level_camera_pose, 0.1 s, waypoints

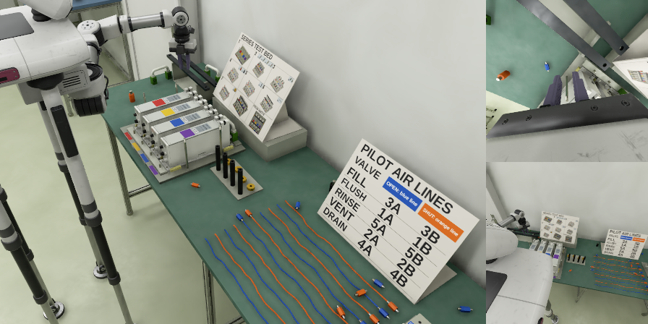R -255 887 1742, 1 100 -1, 99 -1 -14, 22. Base. Camera 1082, 0 64 77, 100 -1 0
R436722686501600499599499486022 B500500500

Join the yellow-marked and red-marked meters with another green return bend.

R436721685501600499599499486022 B501539500
